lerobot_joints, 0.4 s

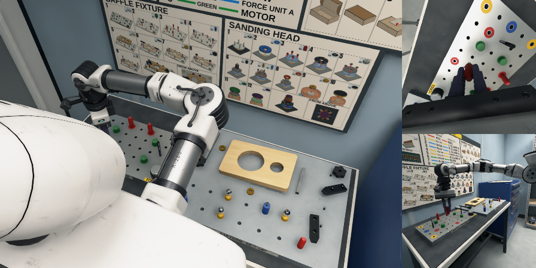R joints 7 105 -96 99 -76 82 -45, 622 349 124, 0 0 -100, 71 71 0, 16. Torso joints 555. Base. Camera 97 -208 887, 62 27 -74, 39 -92 0
{"j1.pos": 7.1, "j2.pos": 104.8, "j3.pos": -95.8, "j4.pos": 99.2, "j5.pos": -76.0, "j6.pos": 82.2, "j7.pos": -44.8, "grip.pos": 15, "t1.pos": 555.1, "forward.pos": 0.0, "left.pos": 0.0, "turn_left.pos": 0.0}

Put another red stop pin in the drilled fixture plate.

{"j1.pos": -4.9, "j2.pos": 101.1, "j3.pos": -99.1, "j4.pos": 85.7, "j5.pos": -78.2, "j6.pos": 81.8, "j7.pos": -46.3, "grip.pos": 6, "t1.pos": 555.1, "forward.pos": 0.0, "left.pos": 0.0, "turn_left.pos": 0.0}
